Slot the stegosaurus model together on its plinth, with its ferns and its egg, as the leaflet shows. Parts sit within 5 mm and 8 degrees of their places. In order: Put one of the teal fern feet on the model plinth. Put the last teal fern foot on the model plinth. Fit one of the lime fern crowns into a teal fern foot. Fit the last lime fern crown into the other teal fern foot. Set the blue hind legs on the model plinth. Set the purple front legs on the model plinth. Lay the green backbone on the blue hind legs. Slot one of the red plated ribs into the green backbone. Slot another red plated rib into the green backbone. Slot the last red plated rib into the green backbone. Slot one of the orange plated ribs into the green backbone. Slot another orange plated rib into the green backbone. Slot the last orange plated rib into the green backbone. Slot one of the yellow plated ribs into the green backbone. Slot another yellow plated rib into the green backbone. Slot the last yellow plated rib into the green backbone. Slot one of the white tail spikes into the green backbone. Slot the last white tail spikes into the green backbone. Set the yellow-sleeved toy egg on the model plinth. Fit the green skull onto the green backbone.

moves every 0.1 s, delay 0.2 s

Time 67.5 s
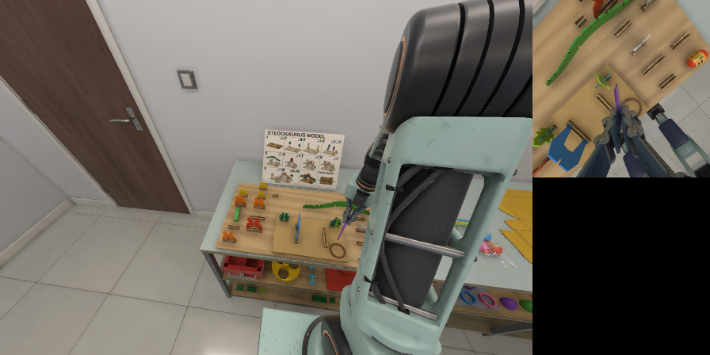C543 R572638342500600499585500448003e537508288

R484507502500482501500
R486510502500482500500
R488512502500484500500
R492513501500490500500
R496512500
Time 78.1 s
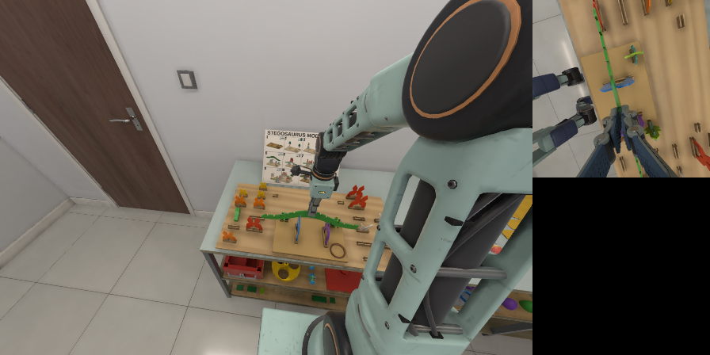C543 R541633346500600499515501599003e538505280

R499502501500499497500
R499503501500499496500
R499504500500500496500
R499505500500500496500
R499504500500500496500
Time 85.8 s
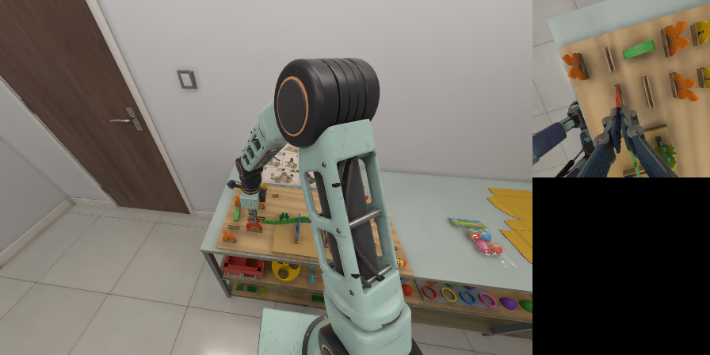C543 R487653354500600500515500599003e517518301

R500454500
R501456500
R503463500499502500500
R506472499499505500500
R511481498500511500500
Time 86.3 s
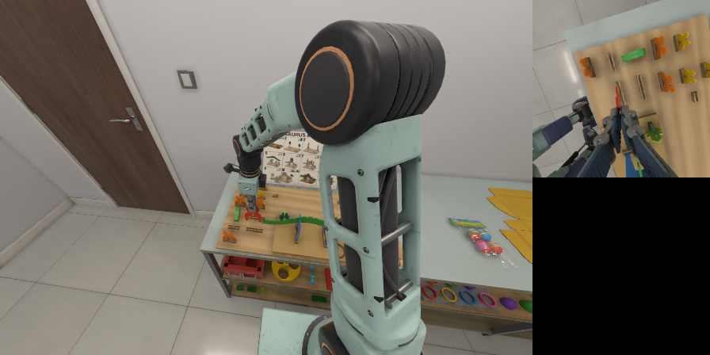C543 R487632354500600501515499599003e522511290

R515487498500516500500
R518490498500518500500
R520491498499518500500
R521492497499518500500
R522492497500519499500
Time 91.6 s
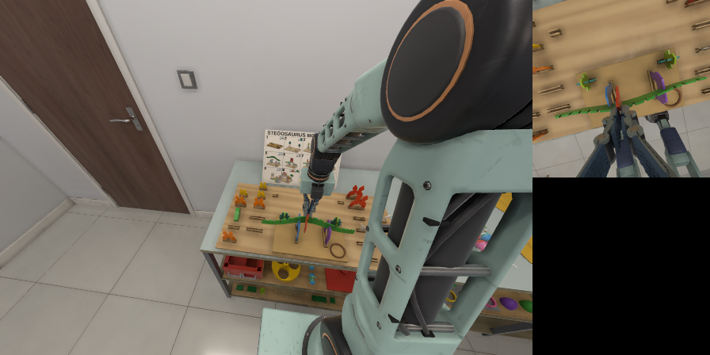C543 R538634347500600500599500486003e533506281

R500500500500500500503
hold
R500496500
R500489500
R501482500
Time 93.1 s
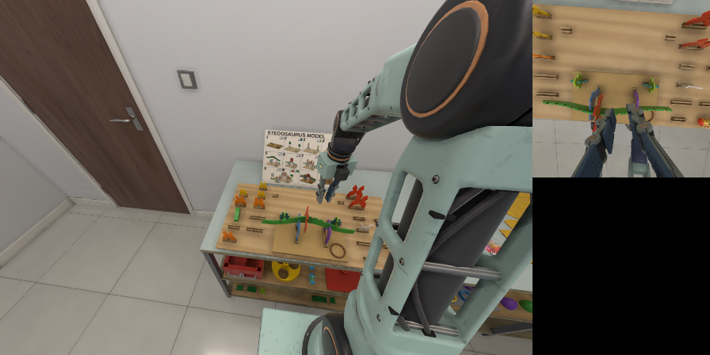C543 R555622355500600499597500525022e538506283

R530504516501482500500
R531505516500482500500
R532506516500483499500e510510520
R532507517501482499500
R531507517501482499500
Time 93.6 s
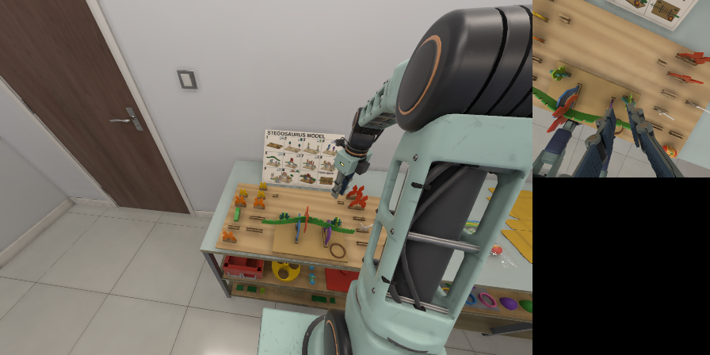C543 R572625364500600499584501555022e544511293

R532508516500482499500
R532509516500482499500
R531509516501483500500
R531509516501483500500
R530510515500483499500
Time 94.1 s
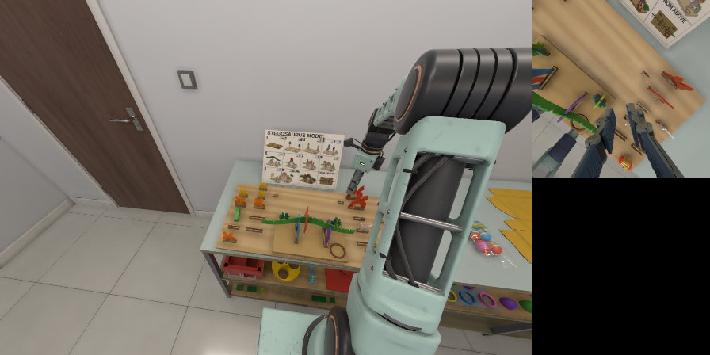C543 R589629373500600500560500580022e554519303

R529511515500482499500
R527512514501482500500
R526513513501483500500
R524514512501483499500
R521515512501484499500
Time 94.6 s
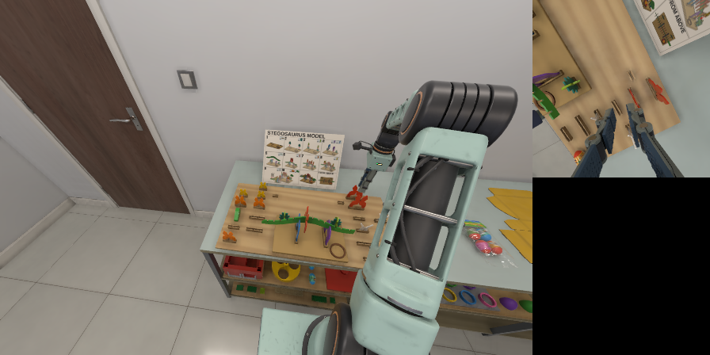C543 R604635381499600499531501595022e565530311

R516514508501488499500
R509512505500495500500
R504508502
hold
hold
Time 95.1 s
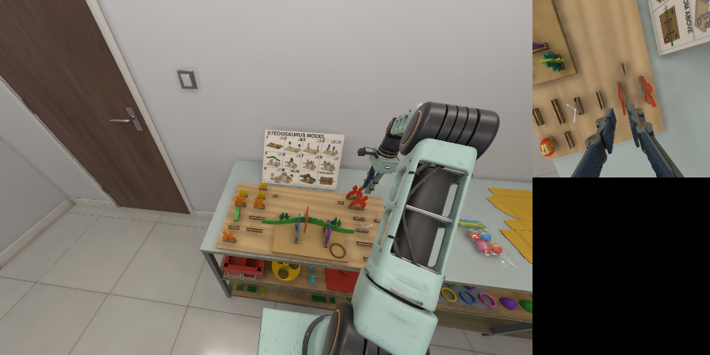C543 R611642384499600499514501599022e571537315

hold
R500501500
R500505500
R500510500
R500518500
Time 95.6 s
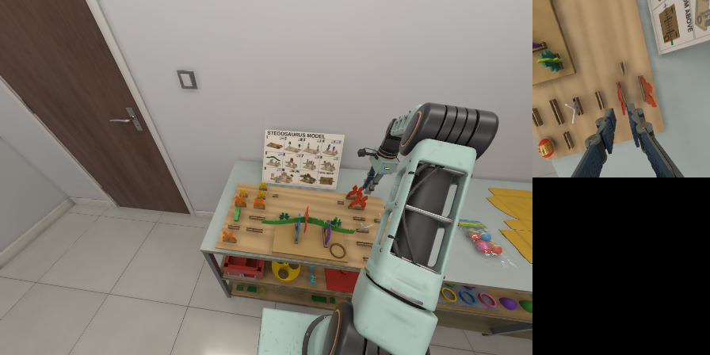C543 R612643384500600500515500599022e572537315

R500523500
R500522500
R500518500
R500512500
R500508500
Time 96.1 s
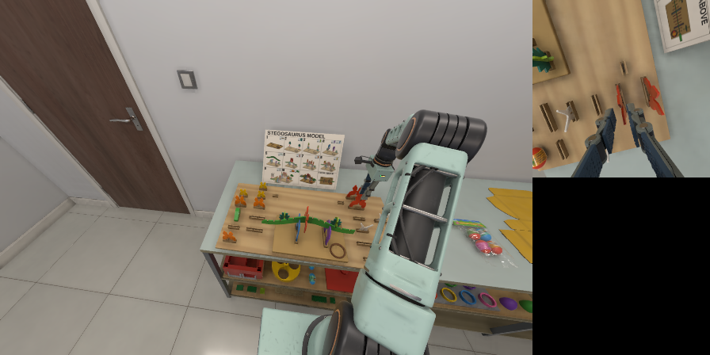C543 R611653384500600500515500599022e573542318

R500504500
hold
hold
R500500500500500500478
hold
hold
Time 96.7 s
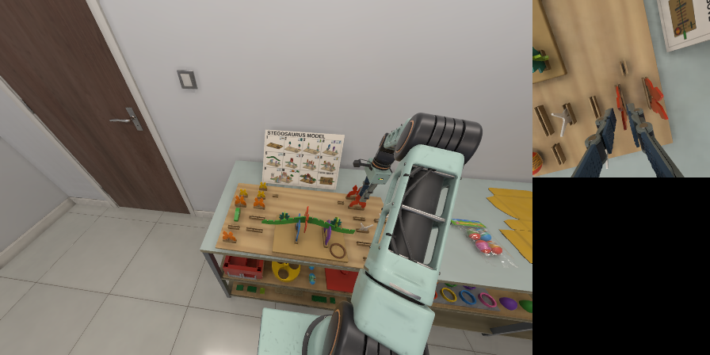C543 R612655384500600500515500599022e574542318

hold
hold
hold
R500496500
R500490500
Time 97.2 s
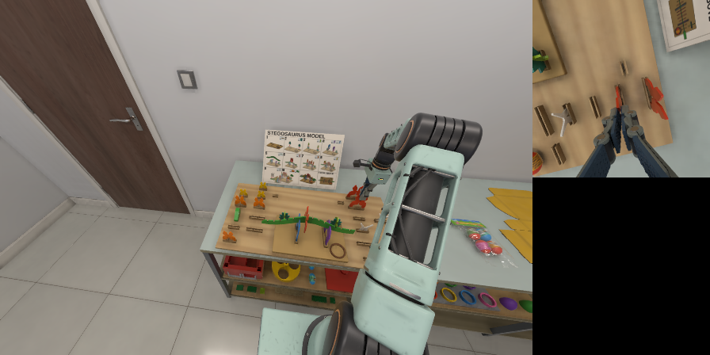C543 R612656384500600500515500599003e573543318

R499482499
R497475498
R492472495500505500500
R485475491500512500500
R480478489500516500500
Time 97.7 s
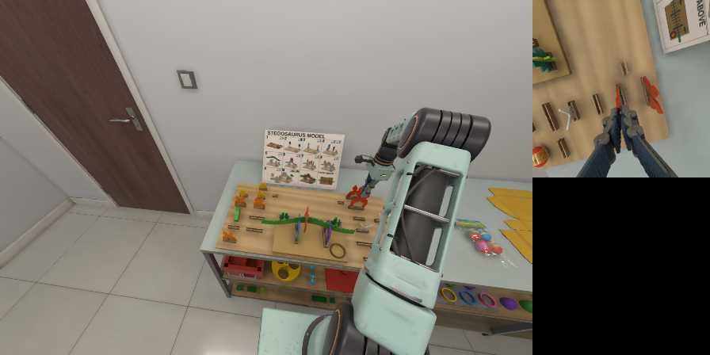C543 R611647384500600500515500599003e571536315

R477479487500518500500
R475480486499518500500e476479488
R474480485499518501500e476480487
R473481485499518501500
R473481484499518500500
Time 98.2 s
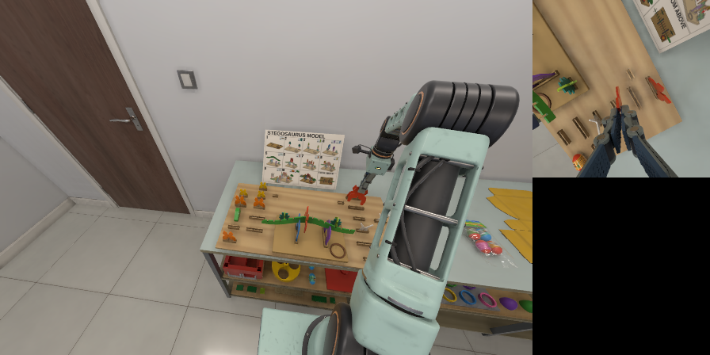C543 R599635377501600501545499589003e559524307

R472482484499517500500
R471483484500517501500
R471484484500518501500
R471485483499518501500
R471486483499517501500
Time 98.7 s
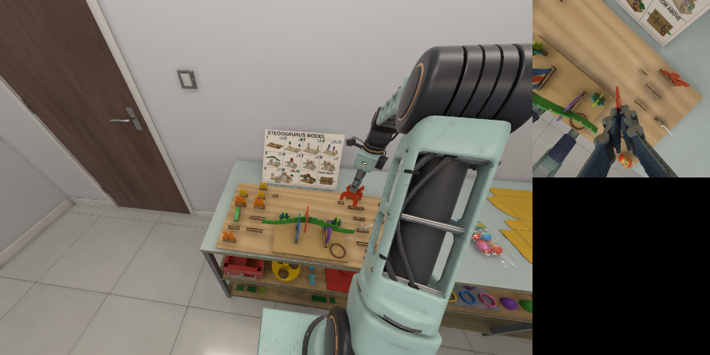C543 R584625368501600501572499569003e548514296

R471487484499518500500
R471488483499518500500
R471489483499518501500
R472491484500518501500
R472493484500518501500
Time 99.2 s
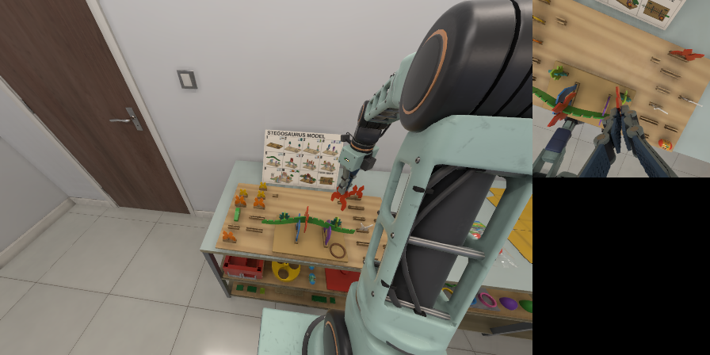C543 R568618359501600500591499542003e541507285

R473495485499517501500
R474497486499517501500
R475501486499518500500
R476504486500518500500
R479510488500516501500
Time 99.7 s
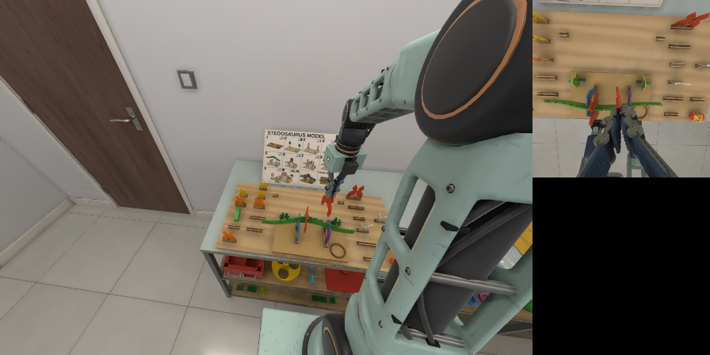C543 R553615351501600499600500509003e537504275

R483516490500513501500
R489519494499508501500
R495516497
R498510499500501500500
hold
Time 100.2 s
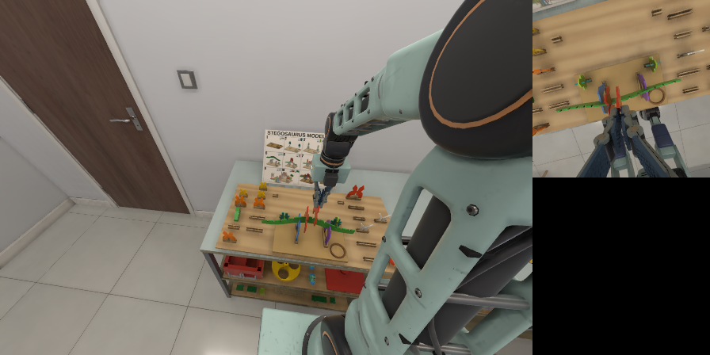C543 R544622346500600498599500486003e535504275

hold
hold
hold
R500501500
R500502501
R500503501
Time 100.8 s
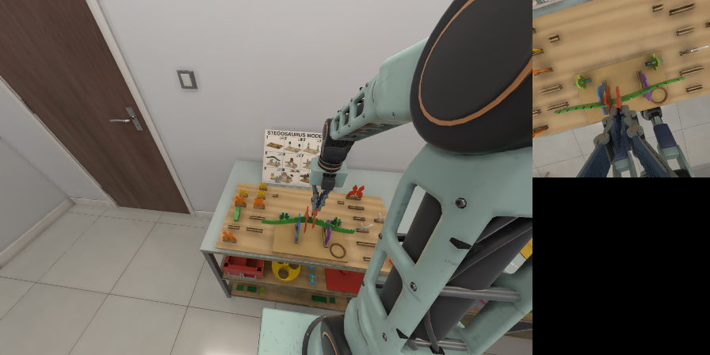C543 R544624346500600499599500486003e535504275

R500503501500499501500
R500504500
R500505500
R500505500
R500505500
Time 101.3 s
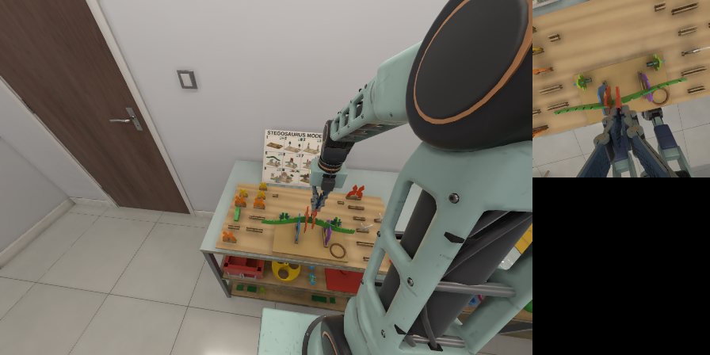C543 R544626346499600499599500486003e535504276

R500505500
R500506500
R500506500
R500505500
R500505500
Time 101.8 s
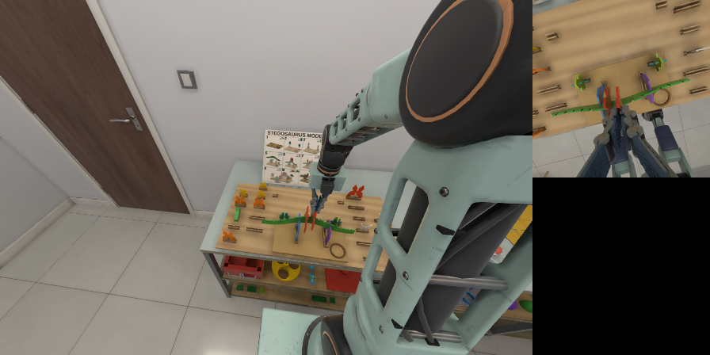C543 R544629346499600499599500486003e535505278

R500505500
R500505500
R500505500
R500505500
R500506500
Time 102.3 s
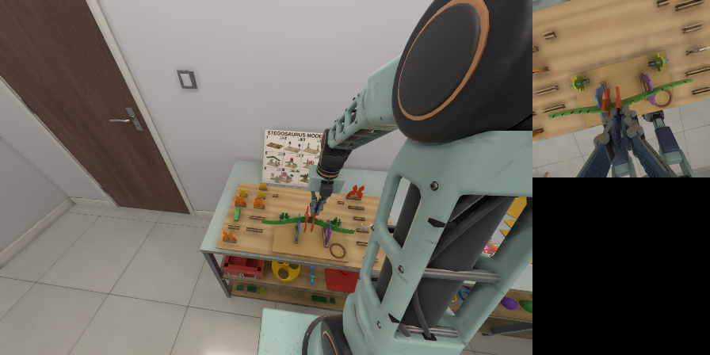C543 R544631346499600499599500486003e535505280

R500505500
hold
hold
hold
R500500500500500500514
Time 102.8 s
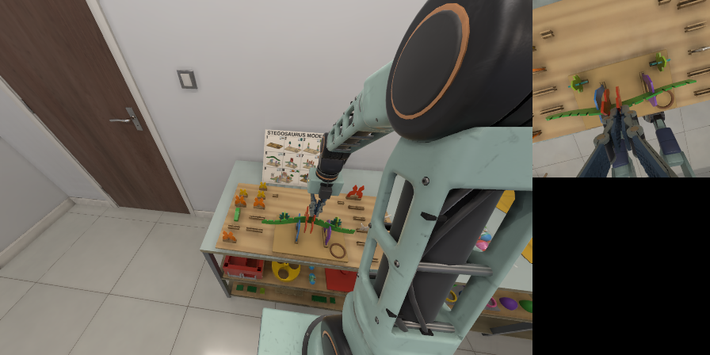C543 R544633346499600499599500486003e535506281

R500500500500500500503
R500496500
R500490500
R500482500
R500475500
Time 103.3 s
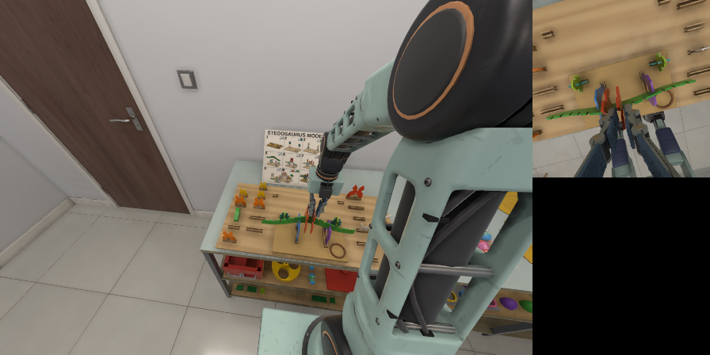C543 R544631346499600499599500486008e535505280

R504476503500498500500
R511482508500493499500
R518491513500488499514
R521496517500484500500
R524499519499483500500
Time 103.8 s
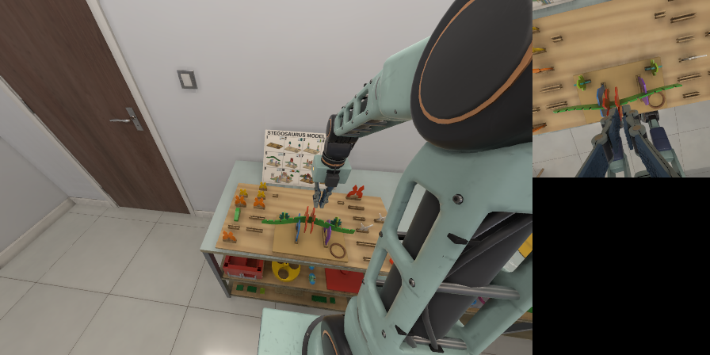C543 R548621349500600499600500496008e536504276

R526500521500482500500
R527502521500482500500
R528503521501482499500
R530504523501482499500
R530505523500482499500
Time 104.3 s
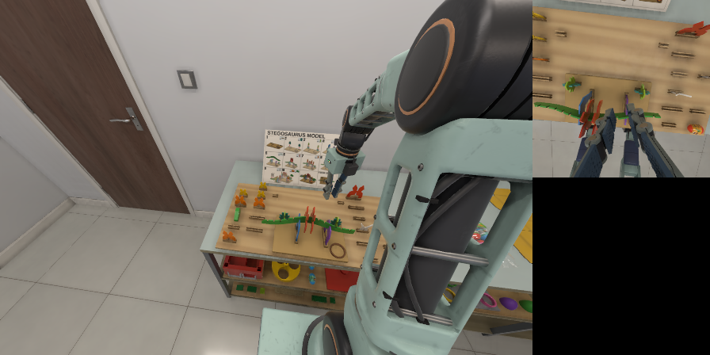C543 R562622360500600499596501529022e540508288

R530506523500482499500
R530506524501482500500
R530507523501482500500
R530508523501482499500
R530509523501482499500
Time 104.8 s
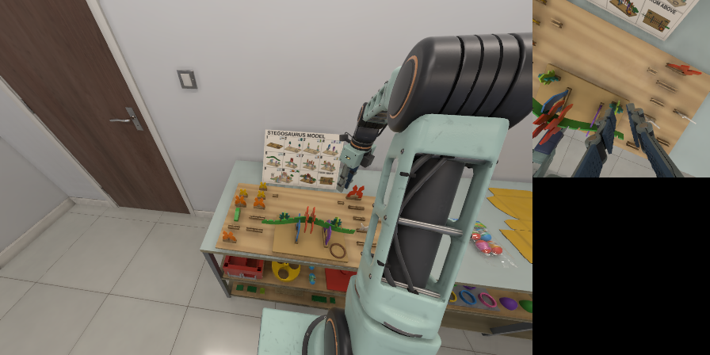C543 R579625373500600499580501560022e549516301

R531509523501483500500
R530509524501483500500
R529510523501482499500
R528511522501482499500
R529512522501482499500
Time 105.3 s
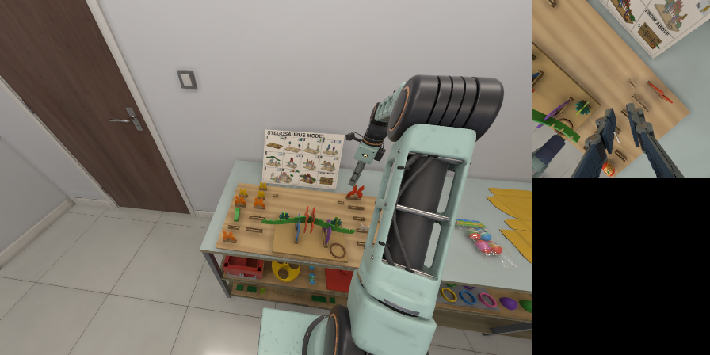C543 R595630385500600499556501583022e560528312

R527513521501482500500
R526513520500483500500
R524514518500483499500
R521516517501483499500
R515515512501487500500
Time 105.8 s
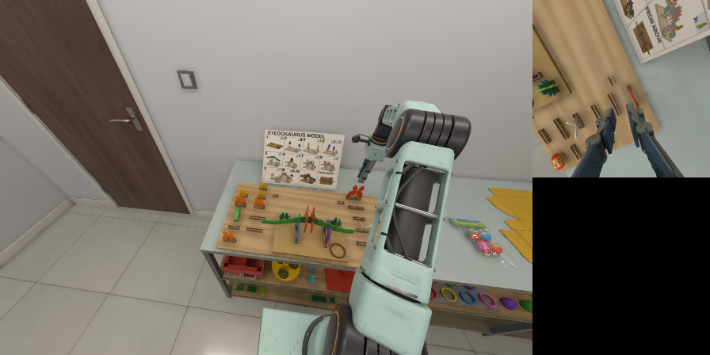C543 R609637396500600499526501597022e571545321

R509512507
R504508503
R501504501
hold
hold
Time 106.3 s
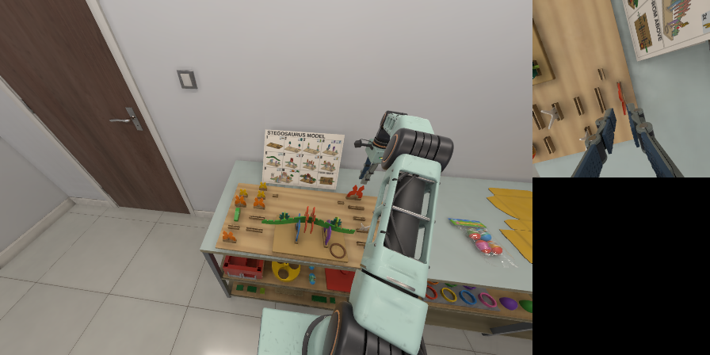C543 R614642400500600500514500599022e575553324

R500505501
R500511501
R500518501
R500522500
R500522500
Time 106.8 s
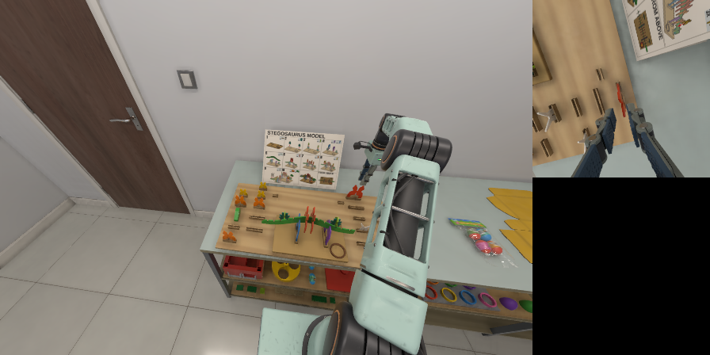C543 R614646400500600500515500599022e575555325

R501518500
R500513500
R500508500
R500503501
R500501500
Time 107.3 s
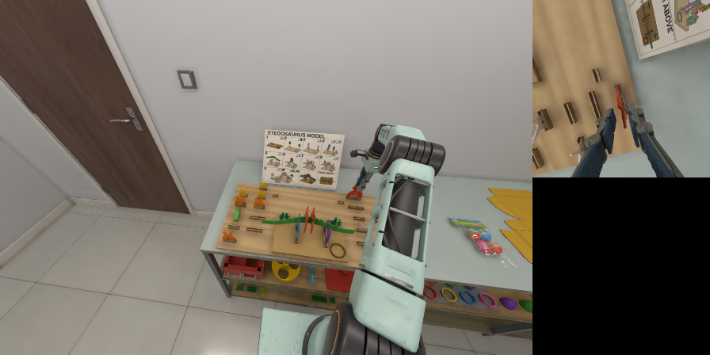C543 R614655400500600500515500599022e576558326

hold
R500500500500500500478
hold
hold
hold
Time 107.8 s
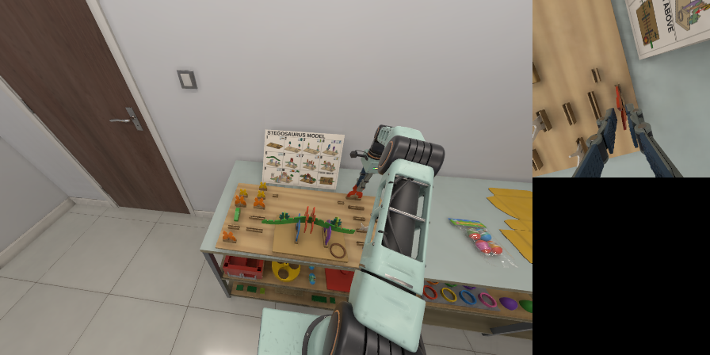C543 R614656400500600500515500599008e576558326

hold
hold
R500499500
R500493500
R500486500
R498478498
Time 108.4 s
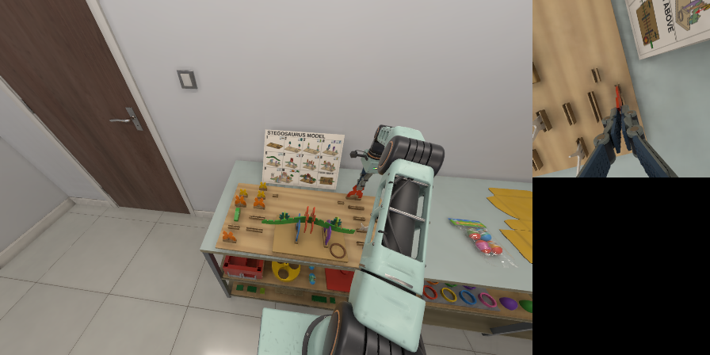C543 R614655400500600500515500599003e576558326

R494474495500502500500
R488474490500508500500e486471491
R483477485500515500500
R480479482500518500500
R478481480499518500500
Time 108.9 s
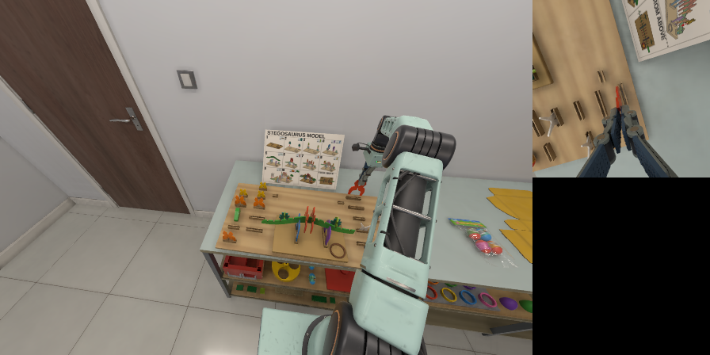C543 R610643397500600501523499597003e570545322

R475481479499518501500
R474482478499518501500
R474483477499518500500
R473483476499518500500
R472484476499518501500
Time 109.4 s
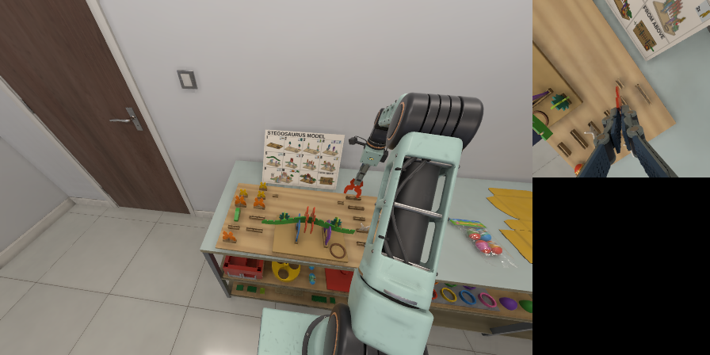C543 R598633386501600501554499584003e559528312

R473485476499518501500
R472486476499518501500
R472487476499518500500
R472487477499518500500
R472488476499518500500
